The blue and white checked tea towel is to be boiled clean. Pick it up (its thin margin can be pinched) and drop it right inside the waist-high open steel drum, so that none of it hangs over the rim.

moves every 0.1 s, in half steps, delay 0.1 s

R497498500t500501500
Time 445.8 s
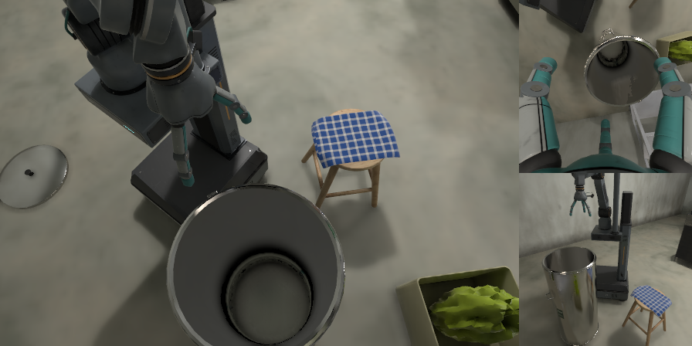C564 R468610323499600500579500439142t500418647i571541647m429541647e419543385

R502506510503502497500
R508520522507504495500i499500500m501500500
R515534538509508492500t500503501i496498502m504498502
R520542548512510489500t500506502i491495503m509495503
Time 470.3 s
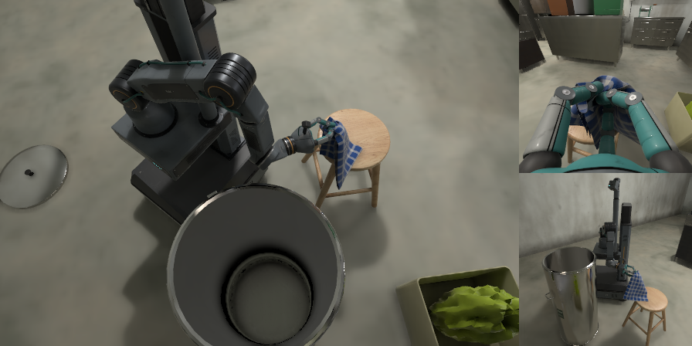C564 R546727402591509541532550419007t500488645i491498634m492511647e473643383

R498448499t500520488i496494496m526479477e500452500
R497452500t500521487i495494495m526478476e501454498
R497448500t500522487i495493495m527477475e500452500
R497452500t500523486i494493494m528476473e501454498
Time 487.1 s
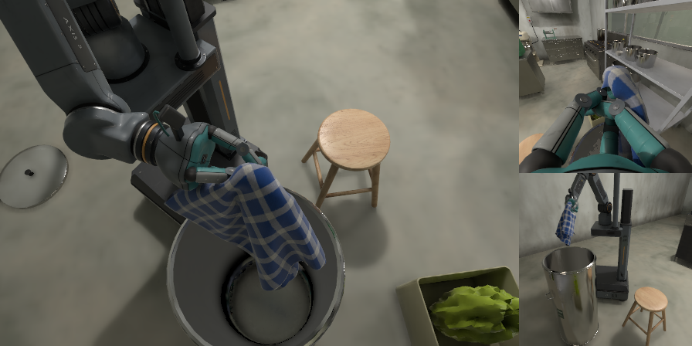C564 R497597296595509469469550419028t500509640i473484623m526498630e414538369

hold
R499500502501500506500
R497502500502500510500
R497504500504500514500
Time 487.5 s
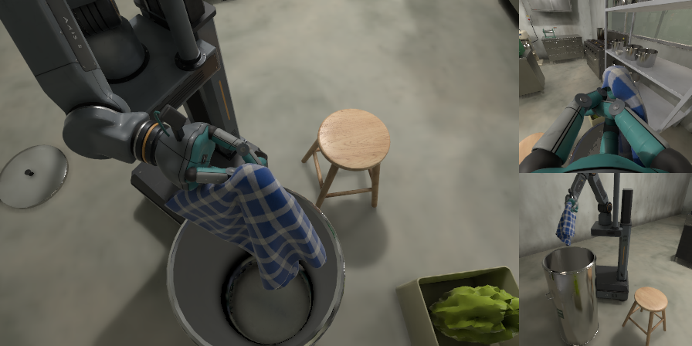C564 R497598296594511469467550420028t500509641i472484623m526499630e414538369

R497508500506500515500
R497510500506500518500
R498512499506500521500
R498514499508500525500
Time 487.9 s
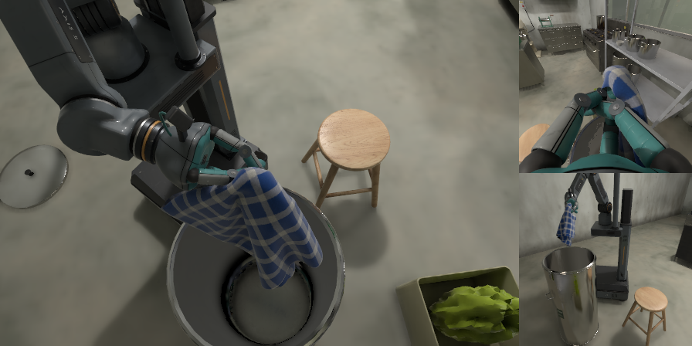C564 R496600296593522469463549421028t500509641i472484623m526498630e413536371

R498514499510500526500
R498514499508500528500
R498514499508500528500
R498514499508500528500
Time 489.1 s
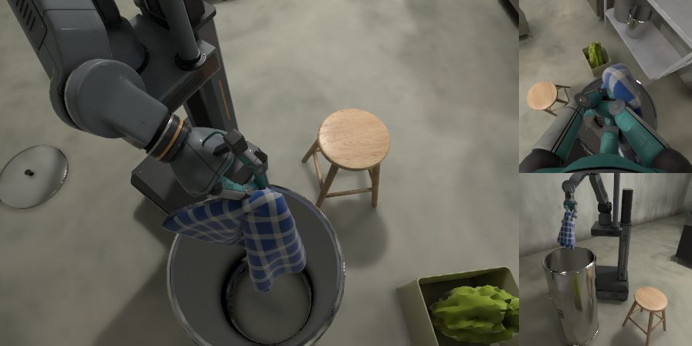C564 R496611294569569477440537429028t500509641i472484622m526498629e418537372

R501516496508500528500t500506496i512507514m492491504
R500516497508500525500t500502499i516510517m488494508
R500514497507500524500
R500512500508500522500t500504497i513508514m490492505
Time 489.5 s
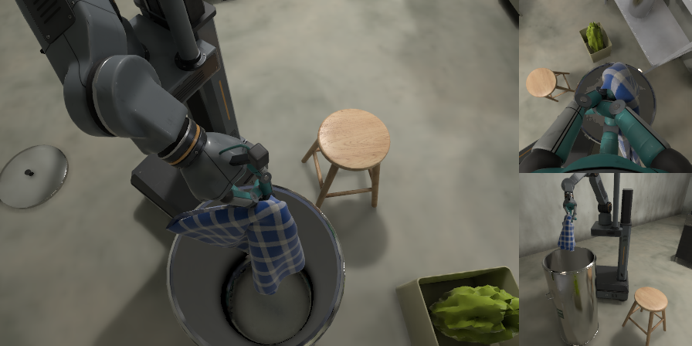C564 R496614294558580481435531430024t500507643i474484625m523500633e422540370

R498512499506500521500t500508494i510506510m494490500
R498510499504500517500t500510492i507505508m497488497
R498506499504500514500t500513490i505504505m500487495
Rt500514488i503503503m502486493
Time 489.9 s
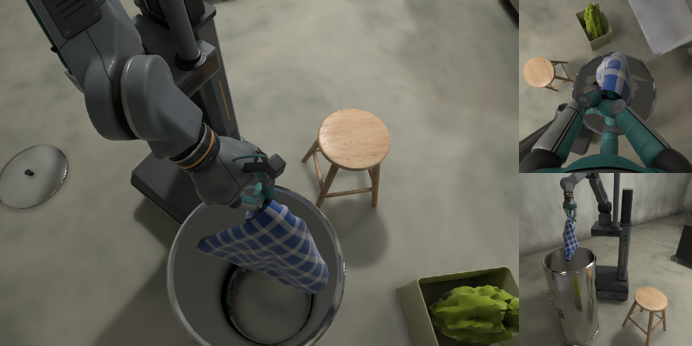C564 R496616293549586484432526431025t500507642i474484624m524499632e425543368

Rt500516487i502502502m503485491
Rm503485491
Ri503502505
R497498500
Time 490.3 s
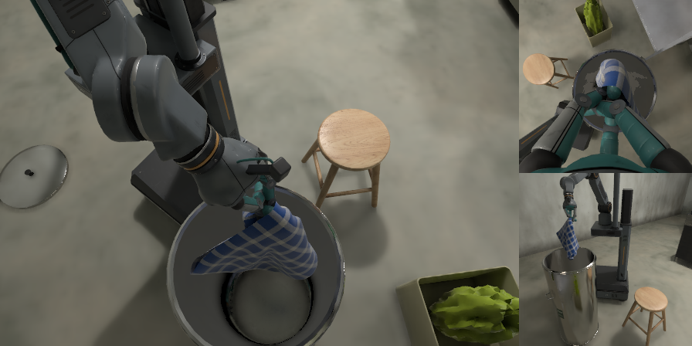C564 R496617293547587485431525432027t500508641i473484622m525499631e425543367

hold
hold
Ri503502504
hold
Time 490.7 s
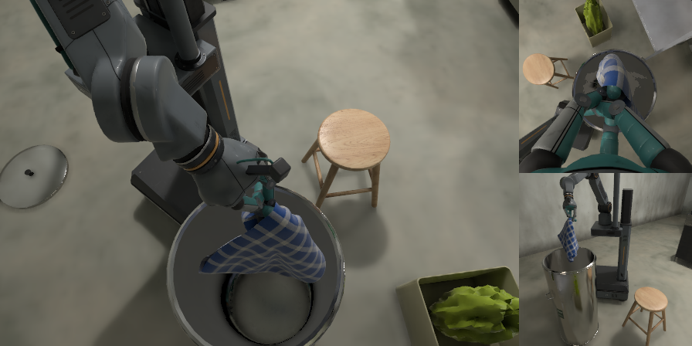C564 R496617293547587485431525432027t500508641i472484623m525499630e425543367

R500502503
R502506504
R506514505
R508518506m502486493
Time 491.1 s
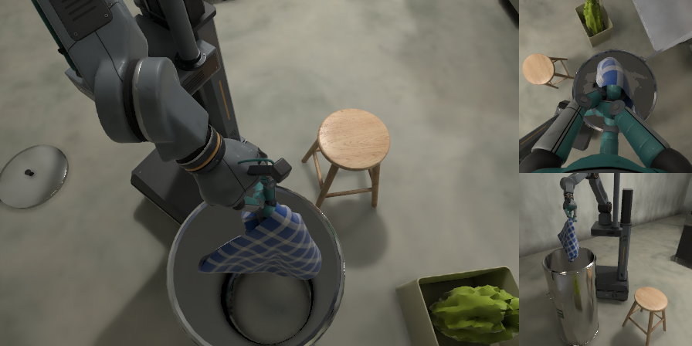C564 R497618294547587485431525432028t500509641i472483622m525498630e426544367

R509522505500500503500
R508526506
R508530506502500504500
R509536508502500504500
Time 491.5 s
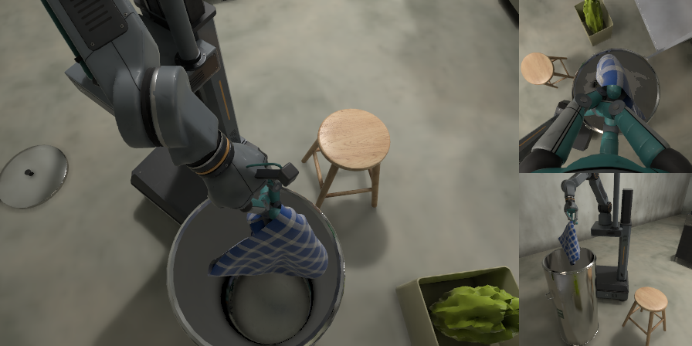C564 R499623294546588485431525432028t500509641i472484622m525498630e428545366

R508540506501500506500
R506544508501500506500
R505548507502500507500m502486492
R505550504502500507500
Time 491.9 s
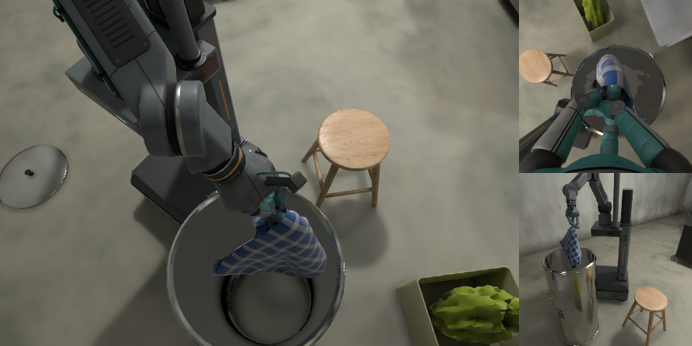C564 R500631296543589486430523432028t500509641i472484622m525498630e431548365

R503556503502500507500
R500562503502500507500m502486493
R497564503504500508500i504503505
R496566502502500510500
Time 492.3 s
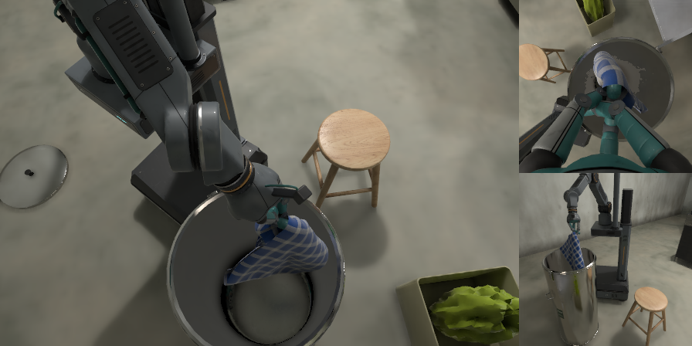C564 R501642296538592488429521432028t500509640i472483622m525498630e434552362

R496564499502500510500
R494566498502500510500
R491564495504500511500
R488562495504500511500
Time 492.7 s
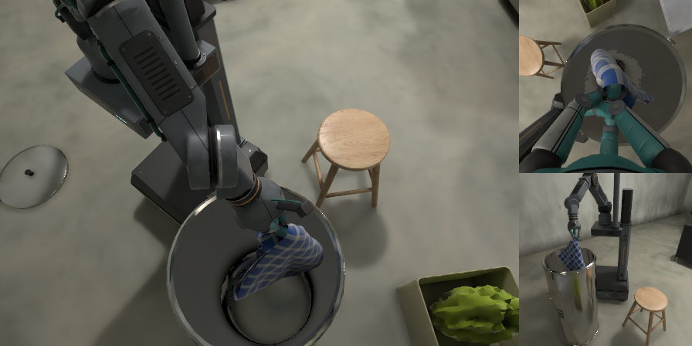C564 R500654295533594490428518433028t500509641i472483622m525498630e438558358

R488564495504500511500
R489564494502500510500
R489564494502500510500
R488562495501500511500
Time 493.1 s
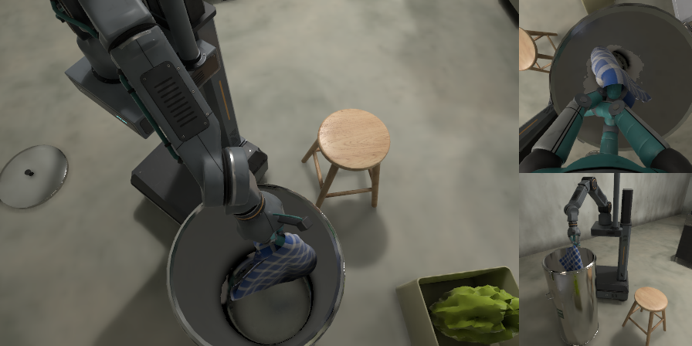C564 R498665294527596492427514433028t500509641i472483622m525498630e441565354

R487558497502502510500
R488552495502500510500
R488546495502500510500
R489540494502500510500
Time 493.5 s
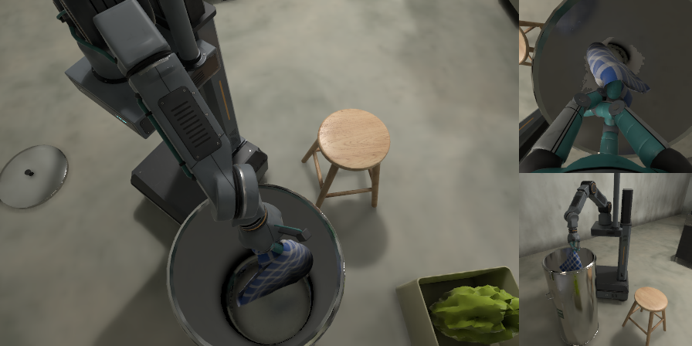C564 R496675293520598494426511433028t500509640i472483622m525498630e443572351

R491534495502500507500
R490532497502500507500
R491520498
R494510501
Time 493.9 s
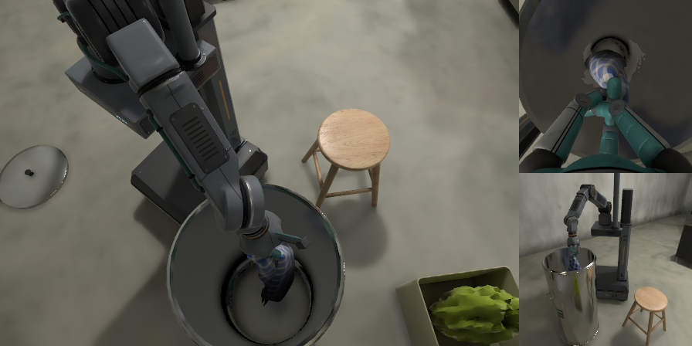C564 R495681293516599495426509434029t500510640i472483622m525498630e445577349

hold
hold
hold
hold
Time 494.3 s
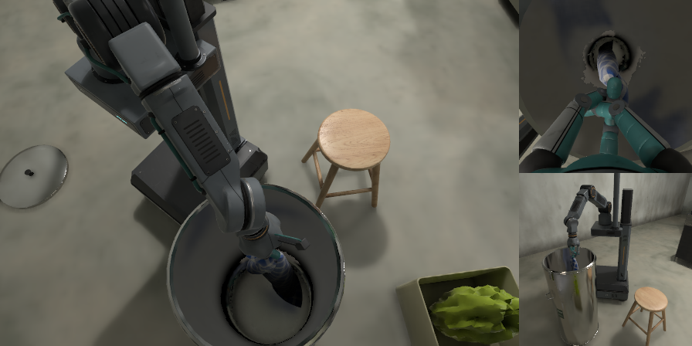C564 R494682293516599495426508433029t500510640i472483622m525498630e445577349

hold
hold
Rt500510492i509506510m500492496
Rt500491501i529517521m482503509
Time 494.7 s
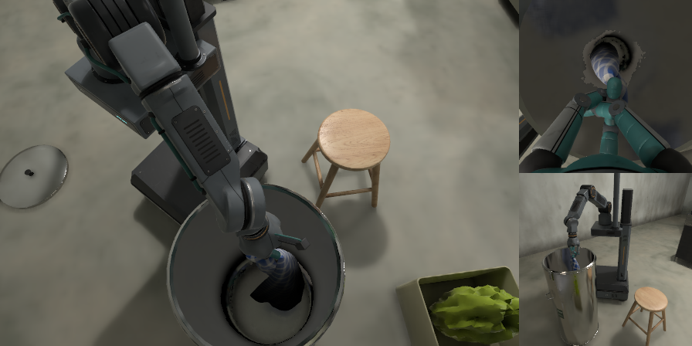C564 R494682293516599495426508433028t500509641i472483622m525498630e445577349

Rt500466507i548528525m456516516
Rt500458507i558534525m451520516
Rt500463503m453517510
Rm471508502
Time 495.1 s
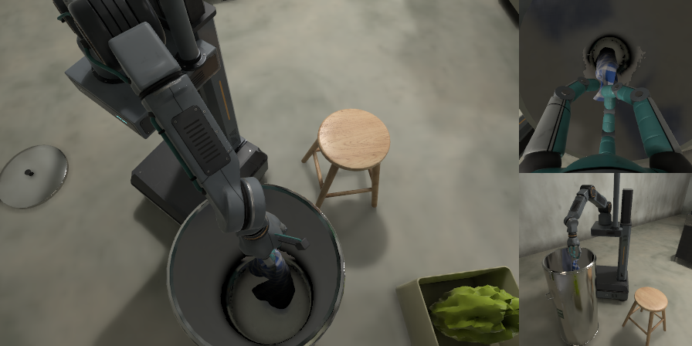C564 R494681293516599495426508433023t500475647i513507644m487514645e445577349

Rt500492499i512507500m485503500
Ri505503500m495500500
hold
hold
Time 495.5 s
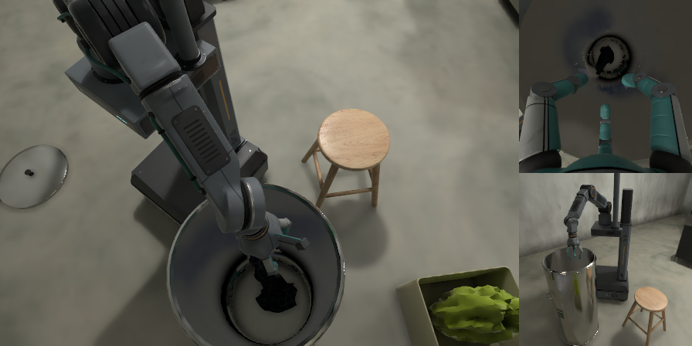C564 R494681293516599495426508433059t500462646i532518647m467519646e445577349

Rt500488500i511506500m490505500
Rt500476500i521512500m480511500
Rt500476500i522512499m479512500
Ri515509499
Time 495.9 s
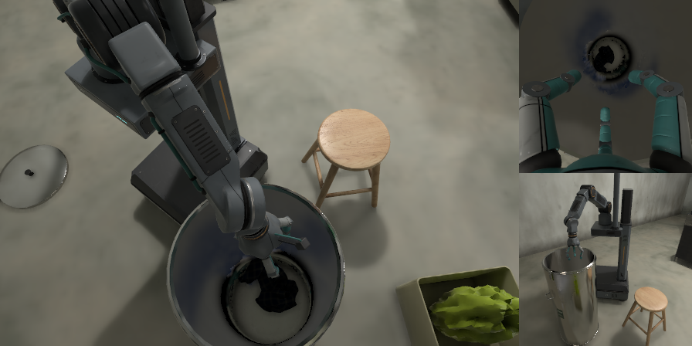C564 R494681293516599495426508433096t500442647i548528647m452528647e445577349

hold
hold
hold
hold
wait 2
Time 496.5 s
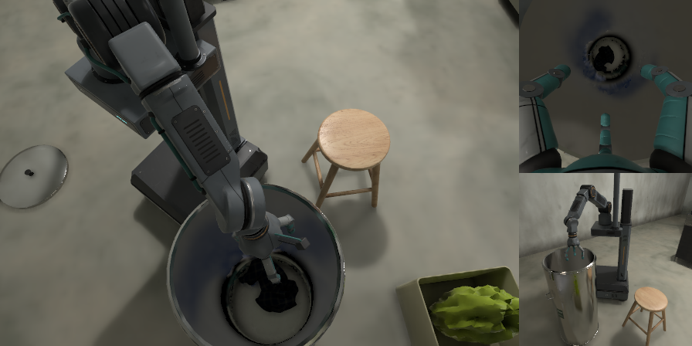C564 R494681293516599495426508433110t500437646i555532646m445532646e445577349

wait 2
R496484502t500499500i501501500m499501500
R493470505t500497500i503501500m497502500
R490452510
R484442516t500496500i504502500m496502500
R480430518t500497500
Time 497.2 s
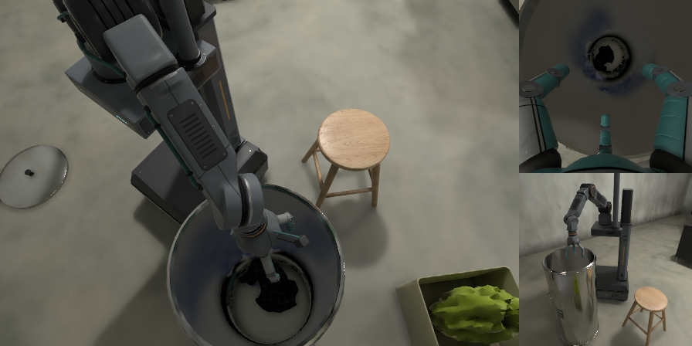C564 R493676293516599495426508433115t500434646i557533646m443533646e443572351

R478424518t500496500i504502500m496502500
R479416516t500496500i503502500
R479412516t500496500i503502500m496502500
R480408518t500496500i504502500m496502500
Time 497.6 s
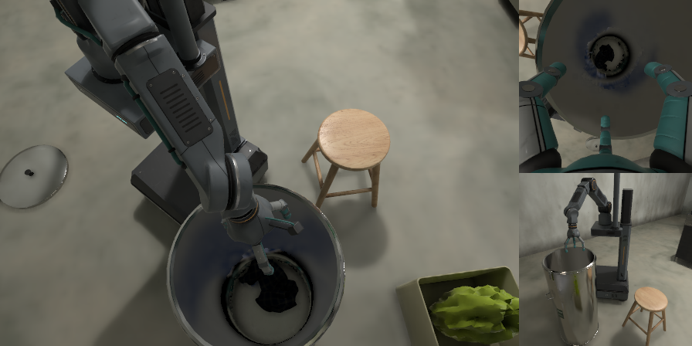C564 R490663296516599494426509434125t500429647i561535646m439535647e439561356

R480404518t500496500i504502500m496502500
R479406522t500496500i504503500m496502500
R477408525t500496500i503502500m497502500
R477414522t500496500i503502500m497502500
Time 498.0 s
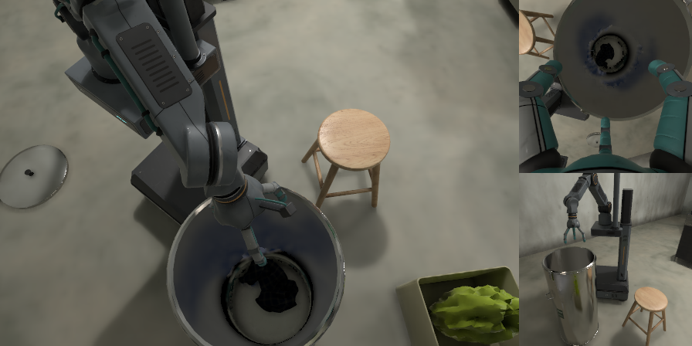C564 R487647300516599494426508433136t500424646i566538646m434538646e434552362

R476418519t500496500i503502500m497502500
R480426518i503502500m497502500
R482432519t500497500i503502500m497502500
R487440515
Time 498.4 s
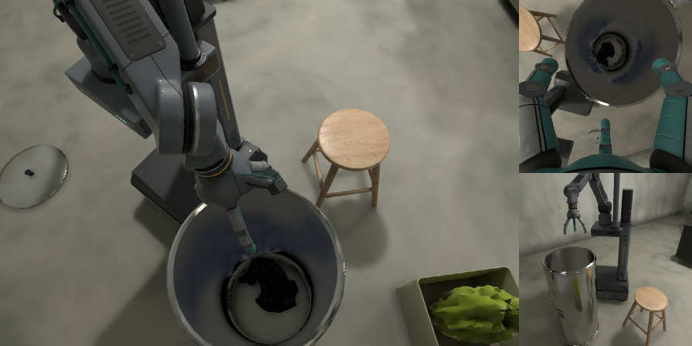C564 R483633303516599494426508433142t500419646i570540646m430540646e429545367

R491450511
R493468505
hold
hold
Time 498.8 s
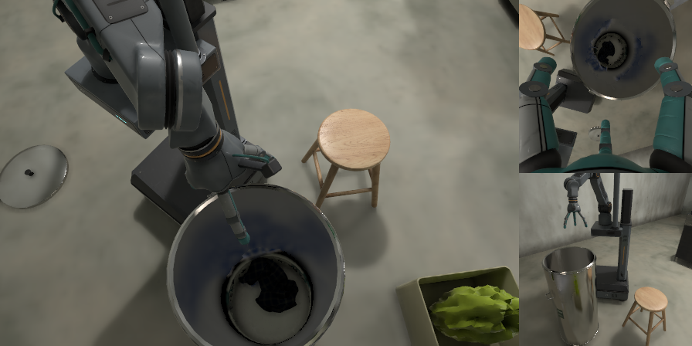C564 R482626304516599495426508433142t500418646i571541646m429541646e428543369

hold
R499498502
hold
hold
hold
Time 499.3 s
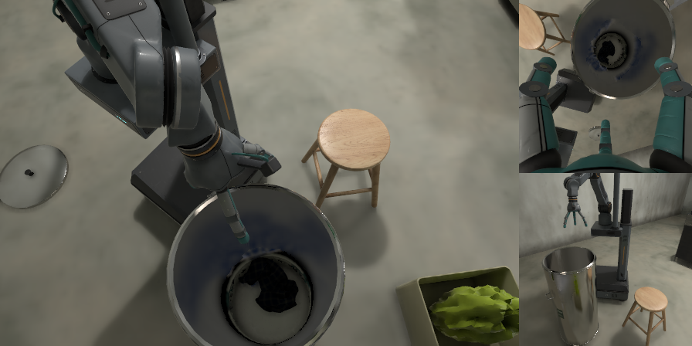C564 R482626304516599495426508433142t500418646i571541646m429541646e428543369

hold
hold
hold
hold
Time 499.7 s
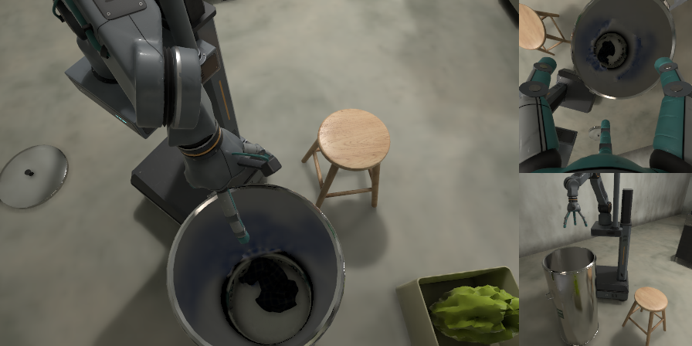C564 R482626305516599495426508433142t500418646i571541646m429541646e428543369

hold
hold
hold
hold
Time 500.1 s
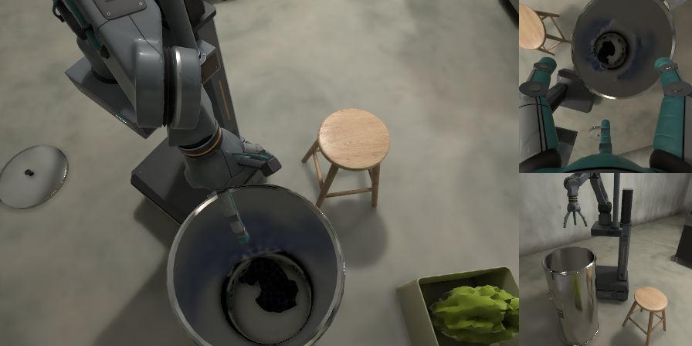C564 R482626305516599495426508433142t500418646i571541646m429541646e428543369

done
